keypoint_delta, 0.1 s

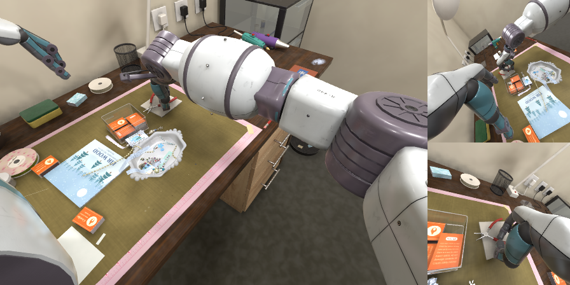R -164 466 585, 0 100 0, -29 0 96, 0, tips 24 46 133, 27 67 136, 9 56 79. L -390 266 400, 0 100 0, -61 0 -79, 119, tips 21 14 152, 30 -130 154, 6 -130 154. Camera 475, 0 74 67, 100 0 0

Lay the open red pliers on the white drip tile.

R508506500501500496499500504t501507497i502492495m500500500 L500500500
